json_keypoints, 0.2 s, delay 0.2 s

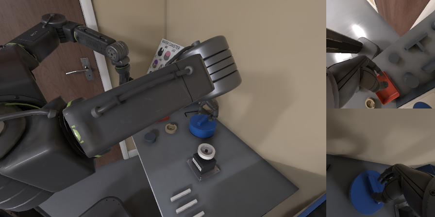R 622 -174 942, -12 18 -98, 53 -82 -21, 31, tips 12 17 105, 17 61 105, 4 61 105, -10 61 102, -23 62 92. L 479 154 1002, 68 -18 -71, 69 -18 70, 9, tips 13 -24 105, 13 -54 105, 6 -37 63, -8 -34 55, -18 -33 50. Base. Camera 131 -421 1352, 56 59 -58, 72 -69 -1
{"right": {"points": [636.5, -194.8, 1058.8, 608.3, -152.5, 947.1, 635.6, -194.7, 936.1], "thumb": [12.2, 16.8, 104.7], "index": [17.4, 60.8, 105.0], "middle": [3.6, 60.7, 105.0], "ring": [-10.2, 61.2, 102.1], "little": [-23.0, 62.0, 92.2]}, "left": {"points": [397.8, 175.8, 1087.5, 489.1, 151.7, 1012.0, 469.0, 156.9, 991.6], "thumb": [12.5, -23.9, 104.8], "index": [13.1, -54.4, 105.4], "middle": [5.6, -36.6, 62.6], "ring": [-8.5, -33.8, 55.2], "little": [-18.0, -33.0, 49.9]}, "base": [0.0, 0.0, 0.000]}

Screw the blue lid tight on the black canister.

{"right": {"points": [647.8, -172.7, 1059.6, 595.7, -171.8, 948.4, 646.7, -172.4, 936.8], "thumb": [12.2, 16.2, 104.7], "index": [17.4, 61.1, 104.9], "middle": [3.7, 61.5, 105.0], "little": [-23.1, 63.7, 91.8]}, "left": {"points": [397.7, 175.6, 1087.3, 488.8, 151.6, 1011.6, 468.9, 156.8, 991.5], "thumb": [12.9, -24.3, 104.3], "index": [13.1, -54.3, 105.4], "middle": [5.6, -36.6, 62.7], "little": [-17.8, -33.1, 49.9]}}
